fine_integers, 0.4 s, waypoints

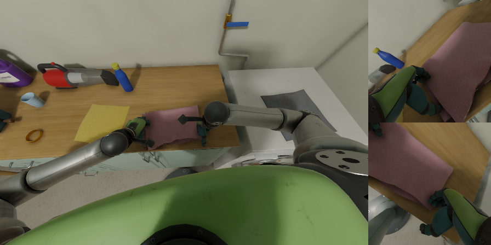R 283 -136 891, -47 6 -88, 88 -11 -47, 59, tips 15 9 124, 21 83 126, 4 83 125, -12 85 121, -28 87 109. L 377 119 874, 6 -2 -100, -95 31 -7, 75, tips 14 -1 124, 21 -92 125, 4 -92 125, -12 -92 121, -27 -92 108. Camera 111 -14 1431, 44 -10 -89, -22 -98 0
28291,-13599,89090,-20534,-18105,4516,5863,1511,938,12399,2083,8273,12552,382,8327,12526,-1249,8485,12131,-2758,8711,10942,37709,11938,87383,-18279,25082,-874,7535,1418,-121,12406,2101,-9159,12545,384,-9153,12540,-1223,-9186,12131,-2738,-9237,10806

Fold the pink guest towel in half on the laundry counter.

28282,-13603,88911,-20476,-18078,4578,6298,1516,945,12401,2182,8770,12572,482,8677,12525,-1247,8487,12127,-2753,8727,10938,38216,11992,87060,-18689,24855,-762,9600,1654,1426,12194,2105,-10485,12474,434,-10988,12410,-1228,-10313,12145,-2837,-10282,10290
